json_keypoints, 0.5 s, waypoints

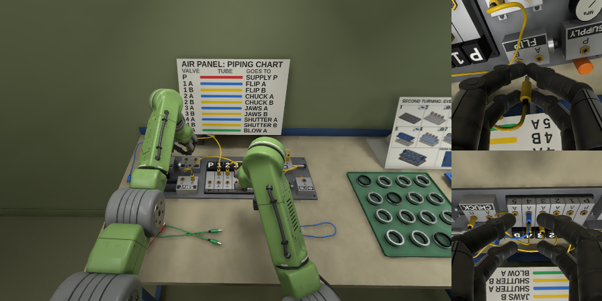R 521 -79 177, 42 0 -91, 0 100 0, 22, tips 19 -19 147, 18 19 146, -18 20 147, -18 -19 146. L 705 151 145, 25 -7 -97, 26 97 0, 0, tips 18 5 146, 18 -7 146, -18 -12 147, -18 11 147. Base. Head 0 46. Camera 115 0 741, 70 0 -72, 0 -100 0
{"right": {"points": [470.3, -78.8, 285.4, 521.3, -99.8, 176.7, 521.2, -57.9, 176.7], "thumb": [18.6, -19.1, 146.8], "index": [18.4, 18.9, 146.4], "middle": [-18.4, 19.6, 146.6], "ring": [-18.4, -19.1, 146.3]}, "left": {"points": [675.2, 159.7, 260.9, 707.4, 160.9, 144.9, 702.3, 141.6, 145.0], "thumb": [18.3, 5.4, 145.8], "index": [18.4, -7.0, 145.7], "middle": [-18.4, -11.8, 146.8], "ring": [-18.4, 10.7, 146.8]}, "base": [0.0, 0.0, 0.000], "head": [0.000, 0.798]}

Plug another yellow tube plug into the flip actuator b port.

{"right": {"points": [470.3, -79.6, 285.8, 521.3, -100.8, 177.1, 521.3, -58.5, 177.1], "thumb": [18.6, -18.3, 146.3], "index": [18.4, 19.2, 146.5], "middle": [-18.4, 19.2, 146.5], "ring": [-18.4, -19.1, 146.1]}, "left": {"points": [681.6, 145.5, 225.0, 716.9, 142.9, 109.9, 712.5, 123.3, 110.7], "thumb": [18.3, 2.1, 144.2], "index": [18.4, -2.0, 143.2], "middle": [-18.4, -4.4, 143.6], "ring": [-18.4, 3.1, 143.7]}}
